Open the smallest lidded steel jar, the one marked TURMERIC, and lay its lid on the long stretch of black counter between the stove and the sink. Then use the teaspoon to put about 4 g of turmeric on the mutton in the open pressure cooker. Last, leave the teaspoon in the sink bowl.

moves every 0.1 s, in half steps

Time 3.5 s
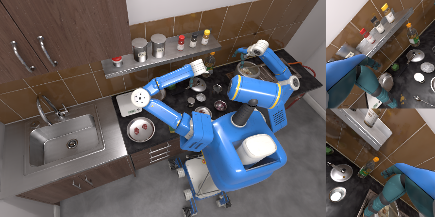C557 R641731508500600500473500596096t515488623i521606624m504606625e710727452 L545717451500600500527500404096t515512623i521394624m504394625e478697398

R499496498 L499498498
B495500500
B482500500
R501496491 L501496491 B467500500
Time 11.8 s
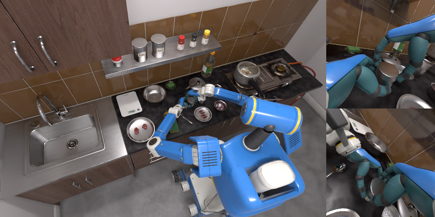C557 R565802472500600500422500563053t515514624i521581625m503582625e665763435 L564813472583550523527500404047t516483624i520421626m503422626e498775362

R501462497
R501450497e495484508
R502436499e494478511
R502440499
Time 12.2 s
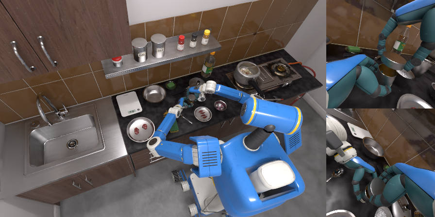C557 R565792471500600500423500563053t516514624i521581626m503582625e665760437 L564813472583550523527500404047t516483624i520420626m503422626e498775362

R502452499
R502470499
hold
Rt501532492m501487497
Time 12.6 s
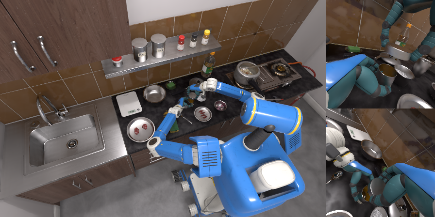C557 R565788471500600500423500563053t516514624i521581626m503582625e664757438 L564813472583550523527500404047t516483624i520420626m503422626e498775362

R502498499 Lt500467490
hold
hold
L487482494
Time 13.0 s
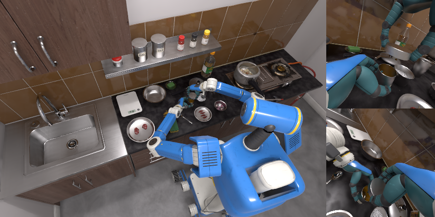C557 R565788472500600500423500563053t515514624i521581626m504582625e664757438 L564813472583550523527500404047t515482624i520420626m503421626e498775362

L468466489
L442454482
L423456474
L409462471500498500500
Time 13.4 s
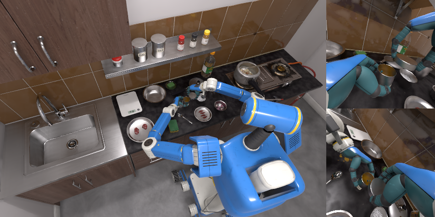C557 R565788472500600500423500563053t515514624i521581626m504582625e664757438 L552806468583550524527500404047t515482624i520420626m503421626e491768357

R499496496 L408466467500494500500
R484500498502508499500 L417460463500484500500
R464502497502518499500 L433454459500474500500e466460438
R442504494500528500500 L447446458498468501500e486500426
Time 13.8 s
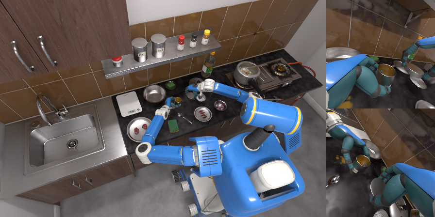C557 R560789472500600500428500569053t515514624i521581626m504582625e661757438 L536798461579551534539500408047t515482624i520420626m503421626e483760346

R427508494500536500500 L454446460498466501500e512544420
R419512495500540500500 L453444462499462503500e523554427
R418520493500540500500 L454444464501462502500
R429548495502534499500e415476486 L454444464501460502500
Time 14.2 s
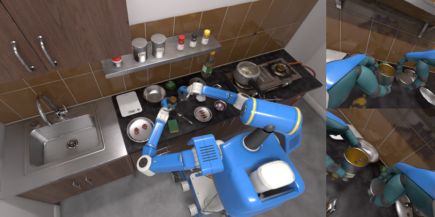C557 R544792471500600499448501585053t515514624i521581626m504582625e642756436 L525788455568552552561499421047t515482624i520420626m503421626e486769331

R447576495503526501500e434472491 L456444463499462503500
R472594500503516501500e462474495 L458446465499464503500
R491594499e477484496 L464448467498466501500
R503576501e489488498 L473458474498472501500
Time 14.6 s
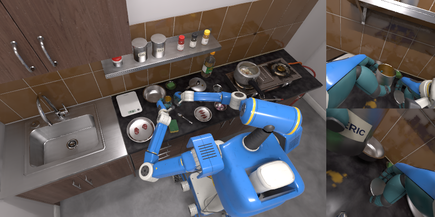C557 R538811470501600500457500590053t515514624i521581626m504582625e632751435 L516778448552553566579499438047t515482624i520420626m503421626e490774323

R506556500e494500496 L482470481498480501500
R504538500 L492484490500490500500
R504530499t501527495i499481497m501489498 L499492496
R501516497t500510499i499493499m500496499
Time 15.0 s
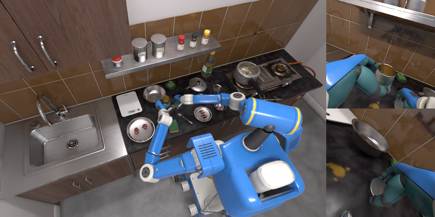C557 R539819471500600500456500590053t515513624i521581626m504582625e631752434 L513776447548553570583499444047t515482624i520420626m503421626e491775322

Rt500499500i500501500m500501500
R504498499t500497500i500503500m500503500
Rt500496500i500505500m500505500
Rt500487499i500513500m500514500
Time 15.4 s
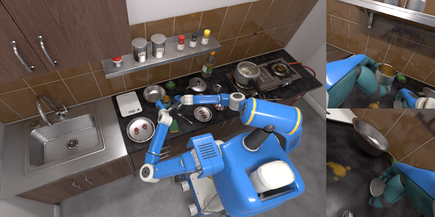C557 R539819471500600500456500590062t515509624i521586626m504586625e631753434 L513776447548553570583499444047t515482624i520420626m503421626e491775322

Rt500489500i500510500m500509500
Rt500494500i500504500m500504500
R502494499
R502474499
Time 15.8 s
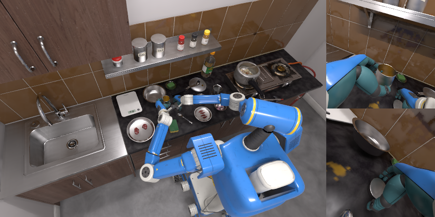C557 R539819471500600500456500590078t515500624i521593626m504593625e631752434 L513776447548553570583499444047t515482624i520420626m503421626e491775322

R502446499
R505414496501502502500
R507398491500504504500
R514410482501512513500e529476519
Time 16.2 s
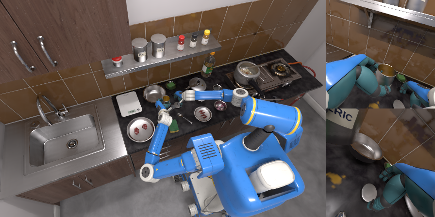C557 R539803470498600500458499591077t515501624i521593626m504593625e634746437 L513776447548553570583499444047t515482624i520420626m503421626e491775322

R523438470502522523500
R529470463504528526500
R530490461504530528500
R528500461503530529500
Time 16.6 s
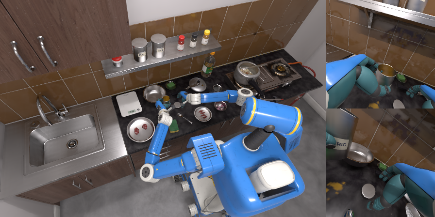C557 R543797463480598505477490597077t515501624i521593626m504593625e643748439 L513776447548553570583499444047t515482624i520420626m503421626e491775322

R527504459503530529500e530516501
R527504459503530529500e522496507
R527504459504528528500e516484509
R528504461504528528500e509484507 Lt501468491m502519494
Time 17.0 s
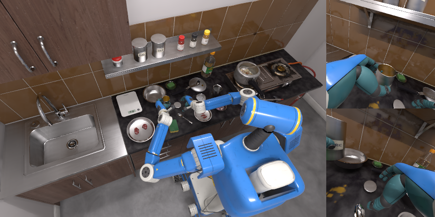C557 R548798456463592513499485599077t515501624i521593626m504593625e648749440 L513776447548553570583499444047t515482624i520420626m503421626e491775322

R528502461504530528500e502482506
R527504459502530527500e493486503
R527504459502530527500e485486501
R527504459503530529500e477482500
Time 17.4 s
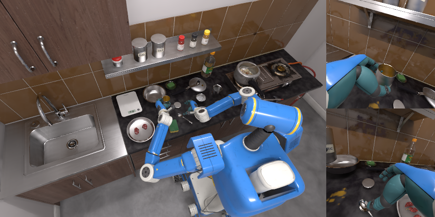C557 R552799448450583524522485596077t515501624i521593626m504593625e647746441 L513776447548553570583499444047t514482624i520420626m505421626e491775322

R527504459504528528500e470474501
R525504460504528528500e463476497
R525504460504530528500e458488492
R525504460503530529500e460498490
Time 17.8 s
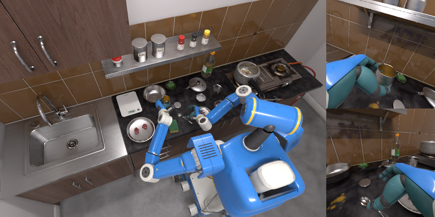C557 R557800441440571538543489589077t515501624i521593626m504593625e641742440 L513776447548553570583499444047t514482624i520420626m505421626e491775322

R524504461502528527500e463508487
R520502469502522521500e472510487
R515500477501516515500e479512489
R509500486501510508500e487506494
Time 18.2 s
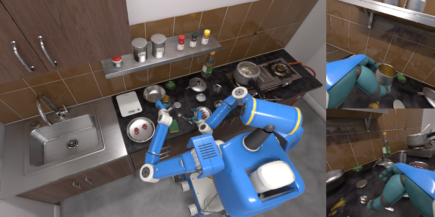C557 R560801436437562547556495582077t515501624i521593626m504593625e635744438 L513776447548553570583499444047t514482624i520420626m505421626e491775322

Re495504498
hold
hold
Rm500499500
Rt500498500i498503500m500489499
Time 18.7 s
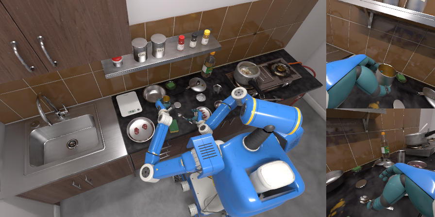C557 R560801436437562548557495582077t515501624i521593626m504592625e635744438 L513776447548553570583499444047t514482624i520420626m505421626e491775322

Rt500493500i496508500m501465483
Rt500489499i495511498m502457465 Lt503468491i500514498m500519494
Rt501490499i496509498m502466454
hold
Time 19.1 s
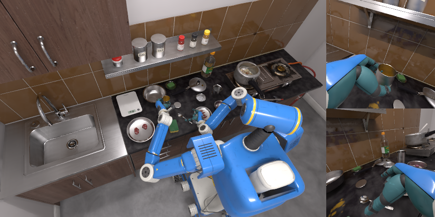C557 R560801436437562548557495582070t515489623i516603625m506545584e635744438 L513776447548553570583499444047t515482624i521420626m504421626e491775322

hold
Rt500499500m500500495
Rm500500498
Rt500501500i500498501
R502504499t500513501i500487501
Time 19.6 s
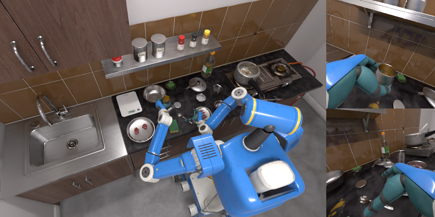C557 R560801436437562548557495582071t515488623i515604624m506543575e635744438 L513776447548553570583499444047t515482624i521420626m504421626e491775322

R502514499t500514501e490500495
R501524497t500513501i500488496e485498495
R502524499i500489487e485496495
R504524499i501488483e485498495
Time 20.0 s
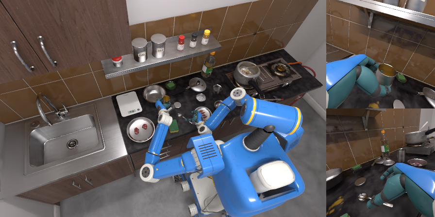C557 R560805436437562548557495582045t516504626i515585621m506543575e633744437 L513776447548553570583499444047t515482624i521420626m504421626e491775322

R504524499t500500497i501490487e485498495
R501526497t500505493i501490494e484502493
R502524499t501511486i501490499e484500493
R502524499t500511484i501489500e484500493
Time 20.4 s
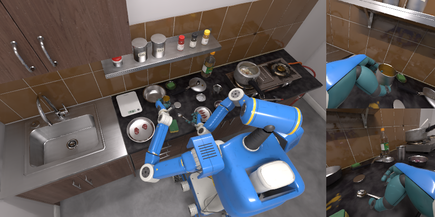C557 R560810436437561548557495582032t516510618i517571608m506543575e630744436 L513776447548553570583499444047t515482624i521420626m504421626e491775322

R504524499t500509488i500495500e484498493
R504516499t500508494i500496500e487498494
R502506499t501510498
R501500497t501508500i500499500
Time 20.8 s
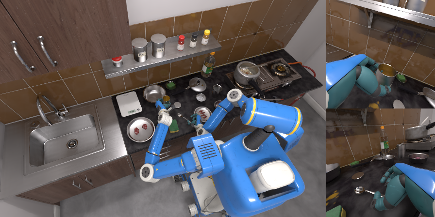C557 R560814436437561548557495582017t516522607i517565608m506543574e627744435 L513776447548553570583499444047t515482624i521420626m504421626e491775322

Rt500503499i501494498m500500499
Rt500502500i500499500m500501500
Rt501502500
Rt501504500m500500501
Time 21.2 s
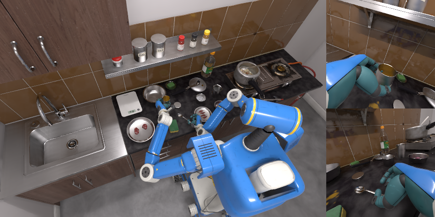C557 R560814436437562548557495582011t517528607i518563608m506544574e627744435 L513776447548553570583499444047t515482624i521420626m504421626e491775322

R502502499t501504498i501496498m500500499
R502516499500498500500t500501500i500501500m500499500e489502494
R501532497e476498488
R501534497m500500501e471496486
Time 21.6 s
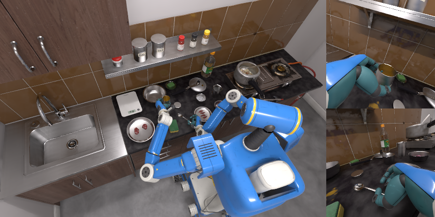C557 R560819436437562547557495582009t518530606i518564608m506543574e625744434 L513775447548553570583499444047t515482624i521420626m504421626e491775322

R501532497e475502486
R504526499e482508488
R504522499e485508489
R504512499e492500495
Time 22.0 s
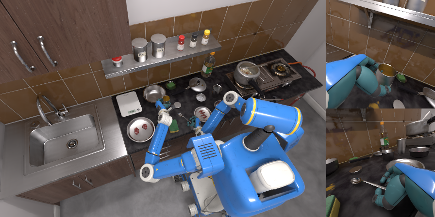C557 R560824436437561548557495582010t518529606i518564608m506543573e621744431 L513775447548553570583499444047t515482624i521420626m504421626e491775322

Re494502496
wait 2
Rt499501500
Rm500500502
R501504497t499505500i500495500
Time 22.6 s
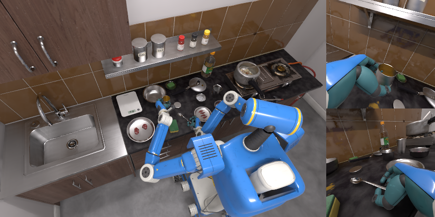C557 R560824436437562547557495582009t518530606i518564608m506543573e621744431 L513775447548553570583499444047t515482624i521420626m504421626e491775322

Rm500500501
R502504499i501495500
Ri501494500
Rt500502500i501495500
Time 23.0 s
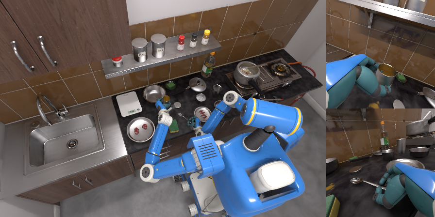C557 R560824436437562547557495582002t518534607i519557608m506543573e621744431 L513775447548553570583499444047t515482624i521420626m504421626e491775322

Rt500502500i501494500
Rt499503500i500495500
Rt500503500i500499500
Rt499499499i500498499 Lt501468491
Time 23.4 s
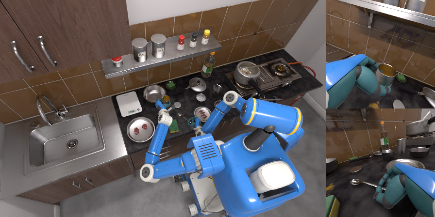C557 R560824436437562547557495582000t518536607i519554609m506543573e621744431 L513775447548553570583499444047t515482624i521420626m504421626e491775322

Rt500501498i501496497m500501500
Rt500503497i501494496m500500497
Rt500504498m500500497
Rt500505498m500500497
